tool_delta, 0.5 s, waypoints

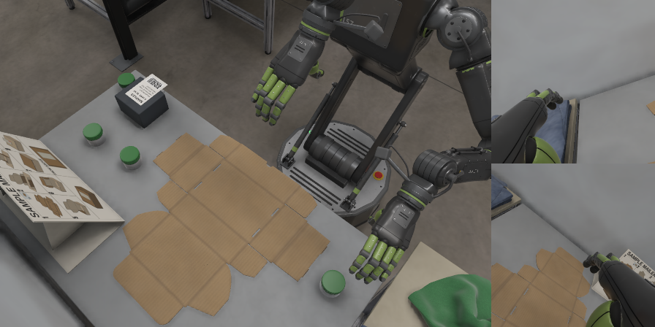R 89 635 548, 0 100 0, -66 0 -75, 96, tips 15 -36 106, 21 129 107, 4 130 108, -13 131 105, -31 125 83. L 227 826 298, -42 89 -19, 42 38 83, 96, tips 15 36 106, 21 -130 107, 4 -130 108, -13 -131 104, -31 -125 83. Base. Camera 1801, -2 85 53, 100 2 0

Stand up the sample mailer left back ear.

R508498507505512505500t500500500i500500500m500500500r500500500l500499500 L618480555519500530500t500500500i500500500m500500499r500500500l500501500 B500500500
